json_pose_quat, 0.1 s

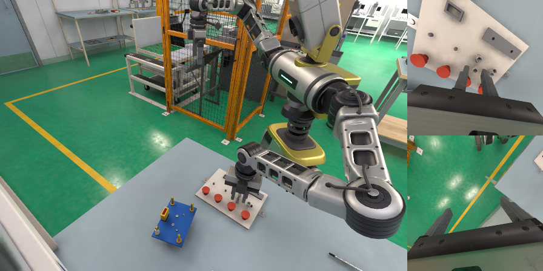R 377 -317 359, 0 0 -100, 0 100 0, 110. L 319 224 41, 0 0 -100, -86 50 0, 28. Base. Camera 565 616 647, -20 -76 -61, -98 21 6
{"right": {"position": [0.377, -0.317, 0.359], "rotation": [0.000, 0.001, 1.000, 0.000], "gripper": 0.110}, "left": {"position": [0.319, 0.224, 0.041], "rotation": [0.000, -0.499, 0.867, 0.001], "gripper": 0.028}, "base": [0.000, 0.000, 0.000]}

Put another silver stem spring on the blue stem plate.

{"right": {"position": [0.377, -0.318, 0.359]}, "left": {"position": [0.319, 0.224, 0.033]}}
